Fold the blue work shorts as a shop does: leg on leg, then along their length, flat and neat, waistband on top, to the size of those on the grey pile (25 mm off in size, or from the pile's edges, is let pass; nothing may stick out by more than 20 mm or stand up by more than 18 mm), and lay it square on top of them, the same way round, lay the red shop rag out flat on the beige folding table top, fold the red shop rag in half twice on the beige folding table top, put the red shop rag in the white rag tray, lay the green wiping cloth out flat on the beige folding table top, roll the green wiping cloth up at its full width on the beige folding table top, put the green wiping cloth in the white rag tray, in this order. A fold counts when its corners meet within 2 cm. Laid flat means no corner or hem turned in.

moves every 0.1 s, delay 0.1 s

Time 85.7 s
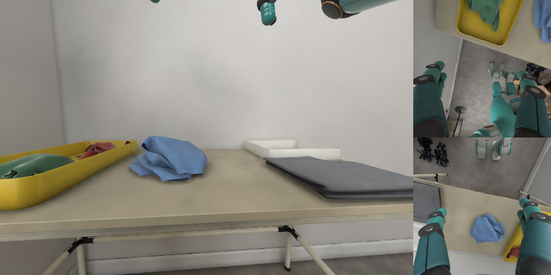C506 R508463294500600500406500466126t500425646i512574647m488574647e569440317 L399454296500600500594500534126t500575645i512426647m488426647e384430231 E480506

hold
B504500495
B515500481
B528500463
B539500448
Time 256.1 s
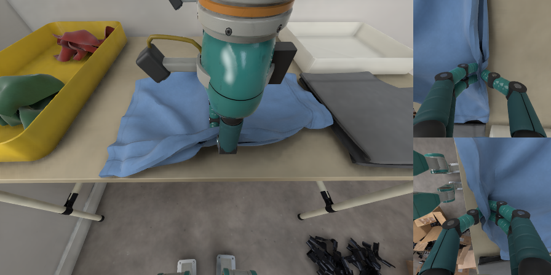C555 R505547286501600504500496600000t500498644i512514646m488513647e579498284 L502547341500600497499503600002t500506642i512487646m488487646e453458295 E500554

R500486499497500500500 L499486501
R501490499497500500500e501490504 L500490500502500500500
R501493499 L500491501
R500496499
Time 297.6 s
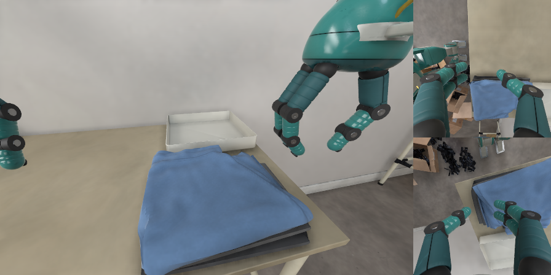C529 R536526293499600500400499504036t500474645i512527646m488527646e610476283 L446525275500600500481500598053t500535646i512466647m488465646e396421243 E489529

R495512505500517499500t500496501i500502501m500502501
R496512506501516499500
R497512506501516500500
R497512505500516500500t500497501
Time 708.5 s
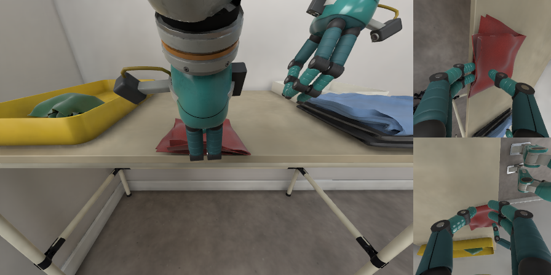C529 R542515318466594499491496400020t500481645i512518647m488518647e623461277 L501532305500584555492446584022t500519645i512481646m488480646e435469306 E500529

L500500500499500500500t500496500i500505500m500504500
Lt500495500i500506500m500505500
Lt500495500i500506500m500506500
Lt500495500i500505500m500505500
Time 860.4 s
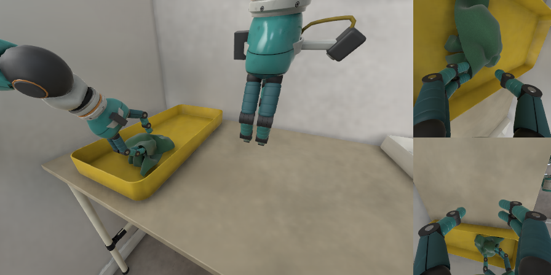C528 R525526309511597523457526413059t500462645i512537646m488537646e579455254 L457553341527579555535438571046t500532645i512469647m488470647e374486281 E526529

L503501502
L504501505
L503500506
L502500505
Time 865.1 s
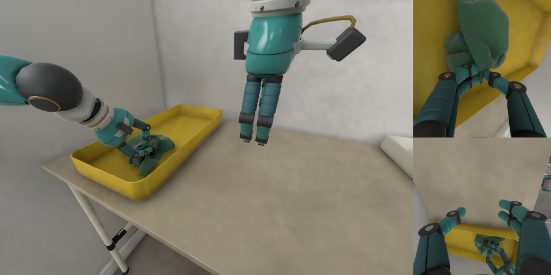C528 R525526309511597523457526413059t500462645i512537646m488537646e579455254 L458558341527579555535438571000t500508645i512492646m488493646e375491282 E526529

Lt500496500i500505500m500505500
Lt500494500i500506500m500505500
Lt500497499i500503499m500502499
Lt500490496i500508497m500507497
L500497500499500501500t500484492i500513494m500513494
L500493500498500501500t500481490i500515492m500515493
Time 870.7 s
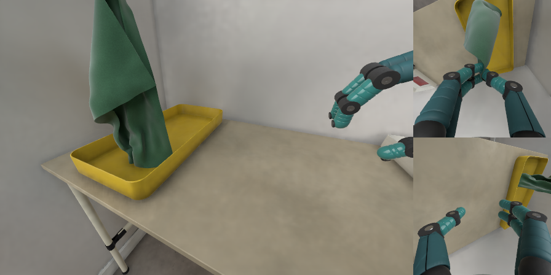C528 R553522290456583535422446531060t500461645i512538646m488537646e622467209 L459471340519595524429496570000t500505646i512496647m488497647e391454297 E526529

R508500495494510511500 L503490498497489496500e502492499
R508502495494510511500 L503491498497488497500
R508499496494510511500 L502489498498488497500e501491499
R507500495494509511500 L503491498498489496500
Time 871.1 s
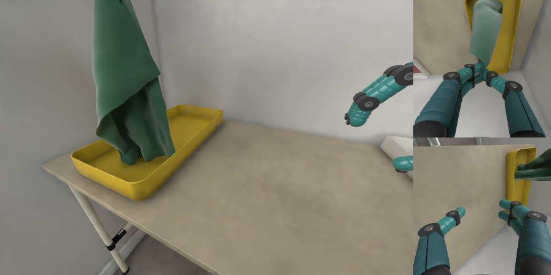C528 R556523288449578535437438547060t500461645i512538646m488537646e624469203 L461467339520595524418503557000t500505646i512496647m488497647e392452298 E526529

R506500494494509510500 L502493497498490496500
R505497496495508509500 L502492497498491497500
R504500496496507507500 L502496498498492498500
R504501497497505505500 L502498499499494498500
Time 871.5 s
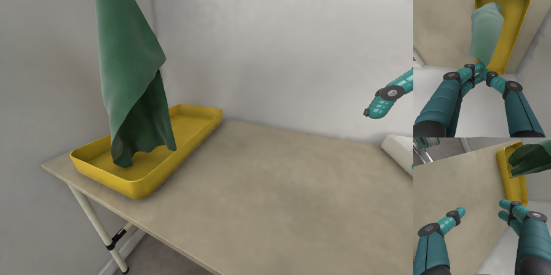C529 R558518289441573535454434559060t500461645i512538646m488537646e626466203 L460459340521595524409510541000t500505646i512496647m488497647e392446298 E526529

R502499499499502503500
hold
hold
hold
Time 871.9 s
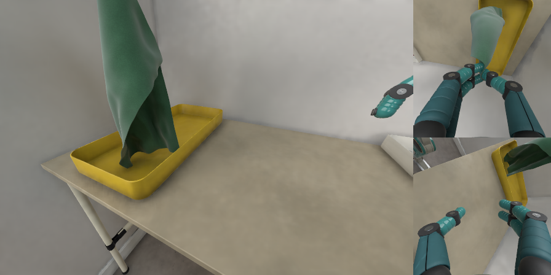C529 R559518288439571536460433563060t500461645i512538646m488537646e627467201 L461459340522594525408511536000t500505646i512496647m488497647e392445299 E526529

hold
hold
hold
hold
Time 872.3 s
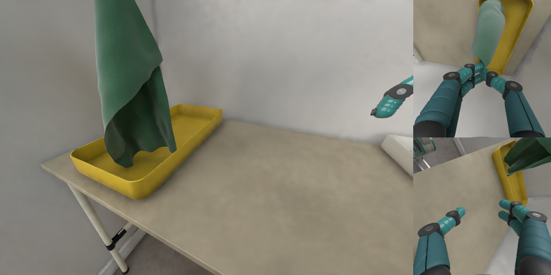C529 R559518288439571536460433563060t500461645i512538646m488537646e627467201 L461459340522594525408511537000t500505646i512496647m488497647e392445298 E526529

hold
hold
hold
hold
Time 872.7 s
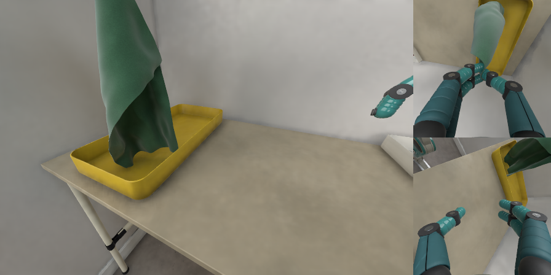C529 R559518288439571536460433563060t500461645i512538646m488537646e627467201 L460459340522594525408511537000t500505646i512496647m488497647e392445298 E526529

hold
hold
hold
hold
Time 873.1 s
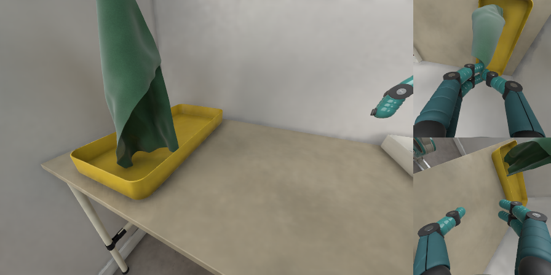C529 R559518288439571536460433563060t500461645i512538646m488537646e627467201 L460459340522594525408511537000t500505646i512496647m488497647e392445298 E526529

hold
hold
hold
hold
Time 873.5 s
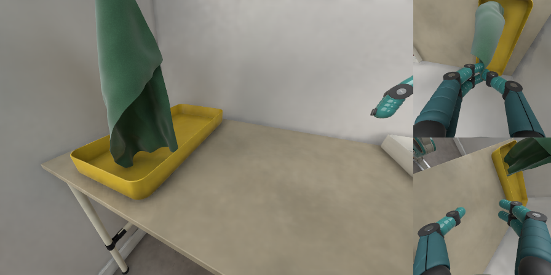C529 R559518288439571536460433563060t500461645i512538646m488537646e627467201 L460459340522594525408511537000t500505646i512496647m488497647e392445298 E526529

hold
hold
hold
hold
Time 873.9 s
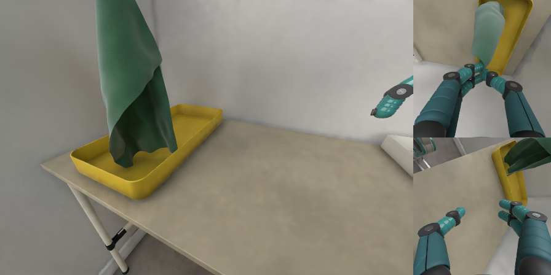C529 R559518288439571536460433563060t500461645i512538646m488537646e627467201 L461459340522594525408511537000t500505646i512496647m488497647e392445298 E526529

hold
hold
hold
hold
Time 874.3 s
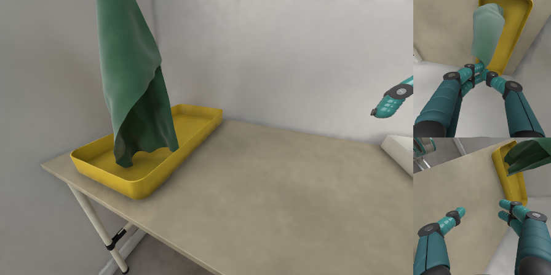C529 R559518288439571536460433563060t500461645i512538646m488537646e627467201 L461459340522594525408511537000t500505646i512496647m488497647e392445298 E526529

hold
hold
hold
hold
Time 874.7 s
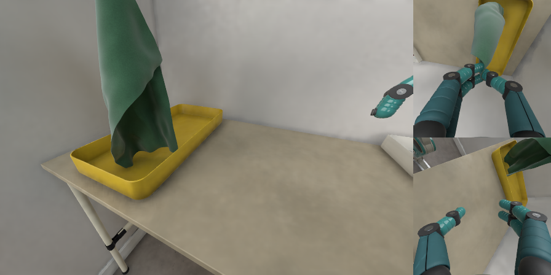C529 R559518288439571536460433563060t500461645i512538646m488537646e627467201 L461459340522594525408511537000t500505646i512496647m488497647e392445298 E526529

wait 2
R500499500499502502500t500505500i500495500m500496500 L500495499500502500500
R500497499498504504500t500503500i500498500m500498500 L499490499500505500500e502493499
R500494498497505506500t500503500i500497500m500497500 L499485498500509500500e502490497
R499493498496505507500t500503500i500498500m500498500 L499481497500511500500
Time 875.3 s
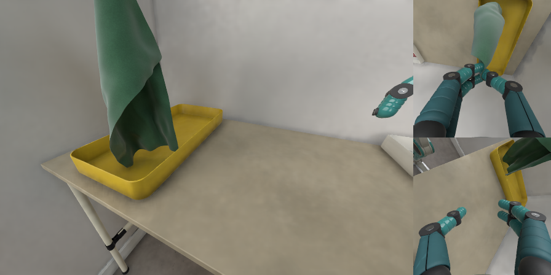C529 R559517288438569537464433565055t500464645i512536646m488535647e627467200 L460457339522595524409511540000t500505646i512496647m488497647e392444298 E526529

R499492498496506508500t500507499i500494499m500494499 L498481497500513500500e503490499
R499494497495507509500t500502500i500498500m500498500 L498484498499514500500e502489498
R499491498496508510500t500506499i500495499m500495499 L498482497500514500500
R499488498496508509500t500498501i500501501m500501501 L497481495501514500500e502488496
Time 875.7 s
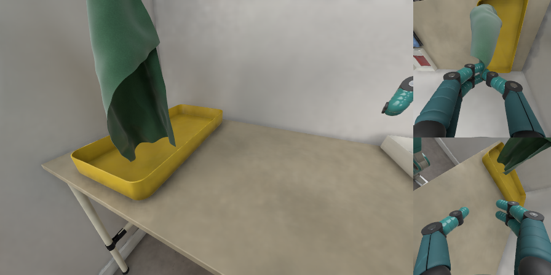C528 R559518284434564539479435573046t500468645i512532646m488532646e626470193 L461453336527595518419512558000t500505646i512497647m488497647e395444297 E526529

R498493496495507509500 L498490496500514500500
R498491497496506509500 L498489497500514500500e501493498
R498491498496506509500t500498500i500501500m500501500 L500492496500514500500
R498491497496506509500 L502492494500513500500e503495500
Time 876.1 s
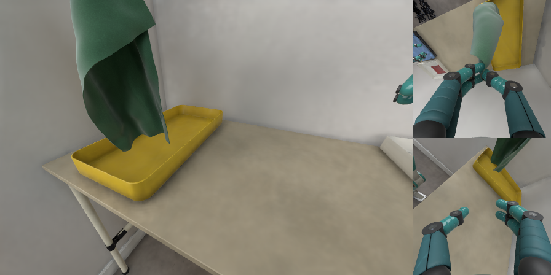C528 R558514283430557543497438578049t500467646i512533647m488532647e626470189 L460447334530595512434511574000t500505646i512497647m488496647e395441296 E526529

R498488496497505509500e500493492 L504489491500514500500e504491498
R497490496496505509500 L506492491500514500500
R496492496496505508500e500491495 L508495491500514500500e506496502
R496489497497505508500 L509493490500514500500
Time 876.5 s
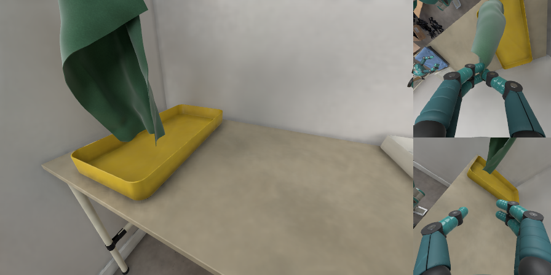C528 R557509281427550546512443581050t500466646i512533647m488533647e627468186 L462443331532595506451512586000t500505646i512497647m488496647e397438296 E526529

R496490496497505509500e499490494 L510495490500514500500e507494501
R496492496496506509500 L512498490500514500500
R496490496496506508500e499491494 L512497489500514500500e507495502
R495492496496505509500e499491494 L513499490499514500500
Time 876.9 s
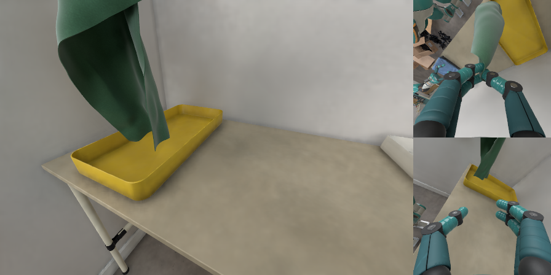C528 R555504280425543550526450583050t500466646i512533647m488533647e626464183 L467441326533594499471511595000t500505646i512497647m488496647e400435297 E526529

R494490496497504509500 L513500490499514500500
R494490496497504509500e500495495 L513500490500514500500e507495501
R494493496496504509500 L514502491500514500500
R494491497496503509500e500497497 L514500490500514499500
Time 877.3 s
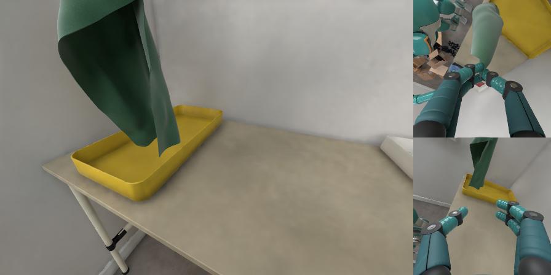C528 R553501278423536553538459583050t500466646i512533647m488533647e626461180 L473441321531595491492512599000t500505646i512497647m488496647e404434298 E526529

R493490497497503509500 L515500489500514499500
R492492496497503509500 L516502489500514500500
R491493496497503509500 L517503490500513500500
R490491497497503509500 L518503490500514500500
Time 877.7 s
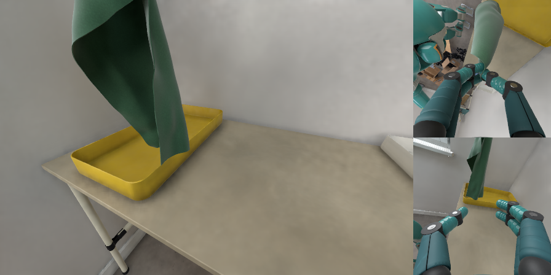C528 R550496276421528555547470583050t500466646i512533647m488533647e626460179 L479441316529594485514512598000t500505646i512497647m488496647e409433300 E526529

R489491497496504509500e500500499 L518503490500514500500
R487490497496503510500 L518503491500514500500e514495503
R483490497497502511500 L516504492500513500500
R480489498497502512500 L515505492500511499500e511496501
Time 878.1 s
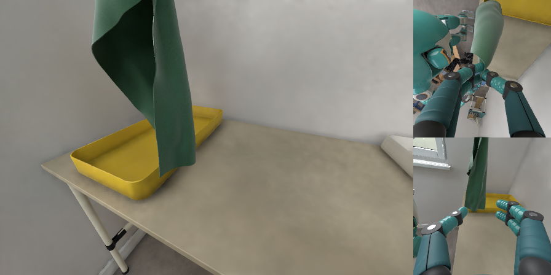C528 R545491275421520558555482581050t500466646i512533647m488533647e626461178 L487442312525594479534512593000t500505646i512497647m488495647e416432303 E526529

R476488499497502512500 L514506493499510499500
R473488500497501511500 L512507494500510500500
R477493501497501509500 L510510497500508500500
R483493501499501507500 L507505498500505500500
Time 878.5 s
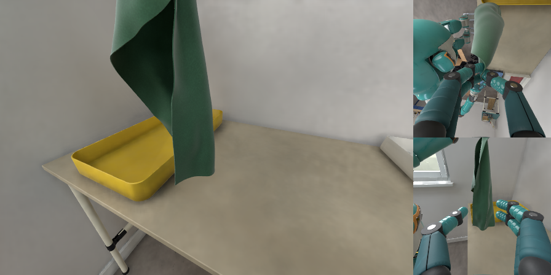C528 R534487275420509559559496581050t500466646i512533647m488533647e627470182 L493446309521594475549512586000t500505646i512497647m488495647e421433304 E526529

R490495500500500504500 L504501498
L501500499500501500500
hold
L500500500
